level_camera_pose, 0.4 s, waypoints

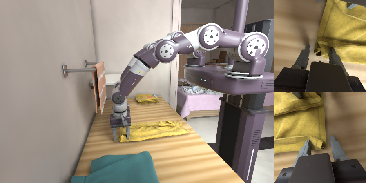R -99 410 775, 2 99 -10, -99 1 -15, 54. L -89 409 649, -1 99 11, 99 -1 15, 54. Base. Camera 1212, -1 26 96, 100 3 0
R475603444502599490401501485054 L478602412499599511599499515054 B500500500

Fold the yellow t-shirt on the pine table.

R475604444 L478603412
